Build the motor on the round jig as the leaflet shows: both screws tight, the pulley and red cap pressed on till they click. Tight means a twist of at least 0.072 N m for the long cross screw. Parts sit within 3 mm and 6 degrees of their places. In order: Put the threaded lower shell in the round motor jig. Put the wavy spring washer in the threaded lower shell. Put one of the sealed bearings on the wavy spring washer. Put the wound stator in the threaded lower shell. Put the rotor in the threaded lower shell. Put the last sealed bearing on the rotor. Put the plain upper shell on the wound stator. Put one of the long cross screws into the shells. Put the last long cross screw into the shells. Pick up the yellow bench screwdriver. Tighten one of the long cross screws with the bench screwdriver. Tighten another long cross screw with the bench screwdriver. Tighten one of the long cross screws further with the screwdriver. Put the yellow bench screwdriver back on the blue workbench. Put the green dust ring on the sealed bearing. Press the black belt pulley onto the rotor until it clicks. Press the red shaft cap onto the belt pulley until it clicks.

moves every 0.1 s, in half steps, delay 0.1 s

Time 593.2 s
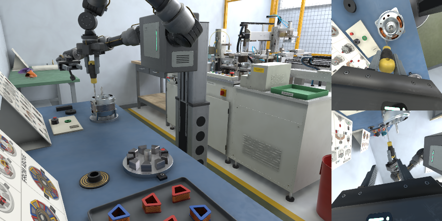C517 R383538560556506417583500556055e386515672 L418540518500600500595500470032e456436479

hold
L501502498
hold
L501498498500490500500
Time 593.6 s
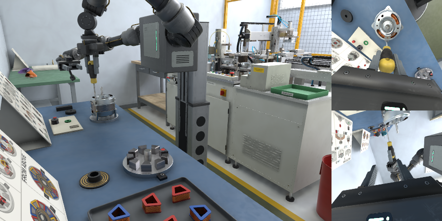C517 R383539560556506417583500556055e386515672 L417540518500600500590500457032e456435480

L503494499500476500500
L504490500500454500500
L504490502498428499500e503498499
L501494503500404500500e499504497
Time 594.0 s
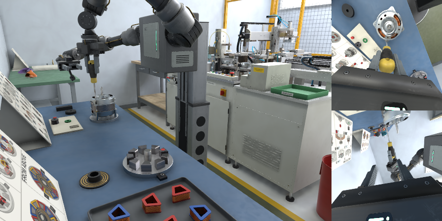C517 R383539560556506417583500556055e386515672 L418538518500600500598500478032e457436479

L499498502499386502500
L500500500500374500500
L500500500500370500500
L500500500500372500500e495512488
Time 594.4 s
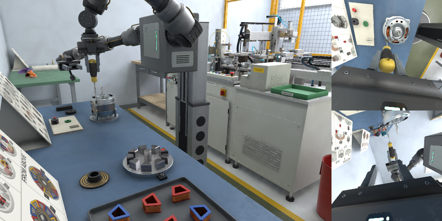C517 R383539560556506417583500556055e386515672 L418538518500600500589500545032e456437477

L500500500499372502500
L500498500499370502500
L500500500500368500500e493516487
L498500499500370500500
